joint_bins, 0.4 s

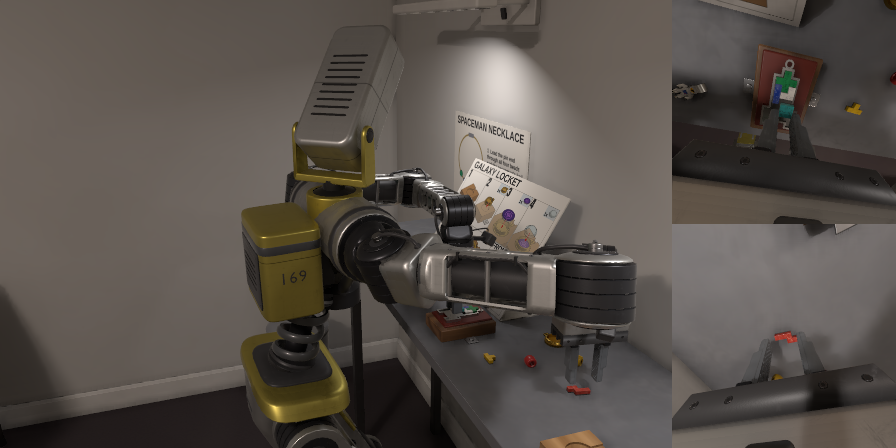R joints 114 64 -125 117 -87 73 154, 383 -285 43, 0 0 -100, -97 26 0, 36. L joints 81 15 -85 119 -96 97 97, 292 -5 64, 0 0 -100, -11 -99 0, 17. Torso joints 381. Base. Camera -283 -956 636, 30 89 -33, 94 -33 -4

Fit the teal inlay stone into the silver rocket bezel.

128 128 128 128 128 128 128 82 127 129 127 128 126 127 127 20 128 128 128 128
